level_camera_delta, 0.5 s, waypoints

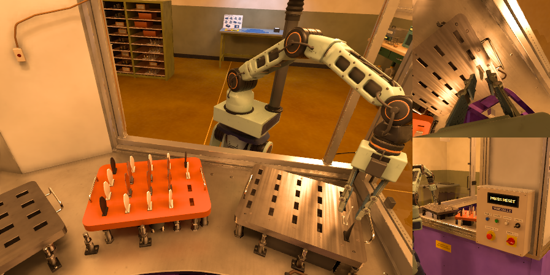R 412 487 421, -12 98 -14, 78 1 -63, 30. Base. Camera 637, 2 54 84, 100 -3 0

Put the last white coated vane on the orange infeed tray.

R500500500500499500471 B499501500
